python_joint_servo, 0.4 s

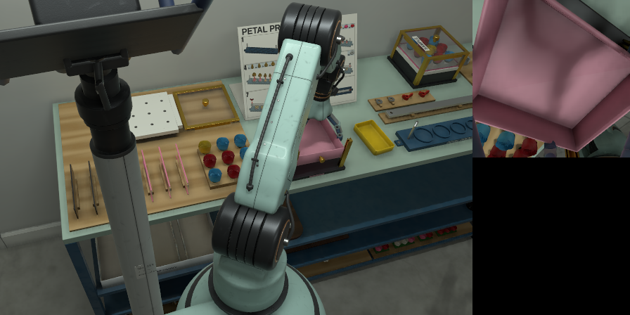R joints 42 39 94 7 42 135, 377 -362 90, -2 0 -100, -100 3 2, 142, tips 0 -88 142, 80 44 139, -80 44 139. Torso joints 272. Base. Camera -405 216 1030, 60 -27 -75, -33 -94 7
arm.servo_j([0.733, 0.673, 1.644, 0.127, 0.738, 2.351])
arm.gripper.move(0.142)
arm.move_thumb(0.000, -0.088, 0.142)
arm.move_index(0.080, 0.044, 0.139)
arm.move_middle(-0.080, 0.044, 0.139)
torso.move(0.272)
base.move(0.000, 0.000, 0.000)

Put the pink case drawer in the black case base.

arm.servo_j([0.731, 0.693, 1.645, 0.130, 0.718, 2.349])
arm.move_thumb(0.001, -0.086, 0.142)
arm.move_index(0.042, 0.037, 0.149)
arm.move_middle(-0.043, 0.038, 0.148)
